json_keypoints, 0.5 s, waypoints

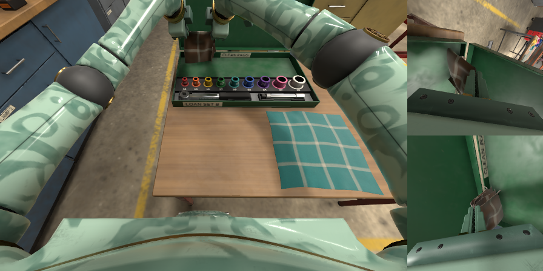R 786 -39 129, 70 14 -70, -71 0 -70, 3. L 788 68 132, 69 -14 -71, 71 0 70, 3. Base. Head 0 60. Camera 188 0 382, 50 0 -87, 0 -100 0
{"right": {"points": [702.5, -55.5, 213.7, 794.4, -39.1, 137.6, 778.0, -39.0, 121.2]}, "left": {"points": [704.2, 84.8, 216.4, 795.9, 67.8, 140.0, 779.2, 67.8, 123.5]}, "base": [0.0, 0.0, 0.000], "head": [-0.001, 1.051]}

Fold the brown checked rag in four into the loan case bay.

{"right": {"points": [673.7, -55.9, 207.8, 758.4, -39.5, 123.8, 743.1, -39.4, 110.9]}, "left": {"points": [675.6, 85.8, 211.2, 762.3, 69.4, 128.9, 742.9, 69.3, 112.4]}, "base": [0.2, 0.1, 0.000]}
